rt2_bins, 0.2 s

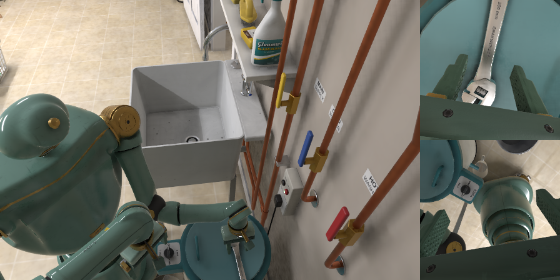R 412 17 352, 0 0 -100, 0 -100 0, 110. L 539 292 65, 16 -14 -98, -67 -74 0, 55. Camera 753 -139 1219, -41 52 -75, 79 61 -1

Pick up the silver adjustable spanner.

0 128 128 128 128 128 128 0 131 125 110 128 127 128 128
